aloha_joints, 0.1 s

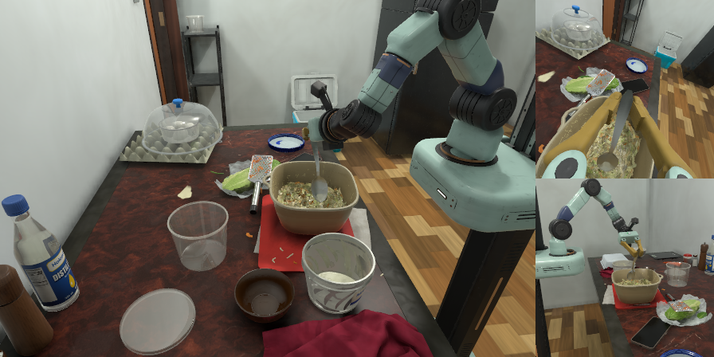R joints -15 33 115 -71 68 -34, 362 -125 972, 16 -87 -47, -99 -17 -1, 11. Torso joints 708. Camera 534 583 1281, -8 -85 -51, -100 10 -1
[-0.254, 0.582, 2.008, -1.236, 1.195, -0.587, 0.11, 0.708]

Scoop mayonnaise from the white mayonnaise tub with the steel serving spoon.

[-0.273, 0.509, 2.028, -1.224, 1.203, -0.642, 0.00, 0.708]
